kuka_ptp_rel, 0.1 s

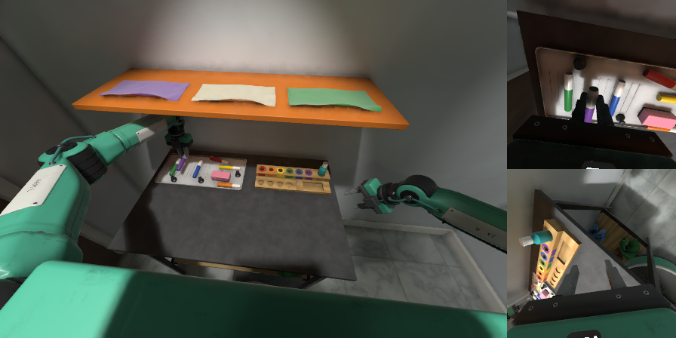R joints 42 76 -63 118 -106 48 85, 514 -342 94, 35 35 -87, -62 -61 -50, 50. L joints 73 40 -83 55 -96 87 13, 706 415 69, -14 -1 -99, -4 -100 1, 19. Torso joints 660. Base. Head 6 49. Camera 134 7 669, 65 7 -75, 10 -100 0

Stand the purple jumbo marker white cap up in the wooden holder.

L: PTP_REL {A1 -0.27, A2 1.02, A3 0.41, A4 4.23, A5 -0.57, A6 -1.87, A7 0.74}
L: GRIP(11.8)
